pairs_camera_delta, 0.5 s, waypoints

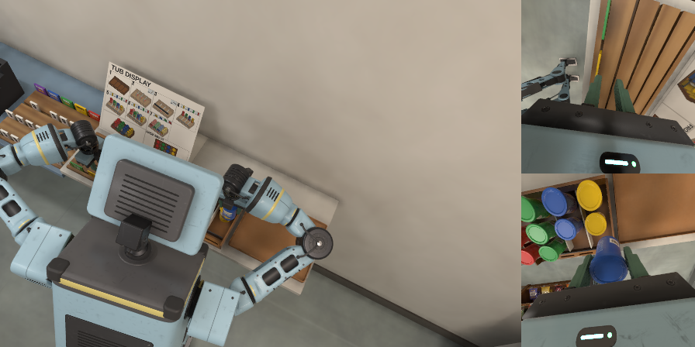R -105 117 1391, -13 48 87, 92 38 -7, 54. L -624 -35 1530, -15 48 87, 43 -76 49, 24. Base. Camera 2335, 14 -48 -86

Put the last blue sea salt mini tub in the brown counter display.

R: position x=-102 y=-15 z=+16 rotation rx=+0.1 ry=-0.2 rz=+0.7 grip=-7 | L: position x=+0 y=+0 z=+0 | base forward=+0 left=+0 turn_left=+0.0
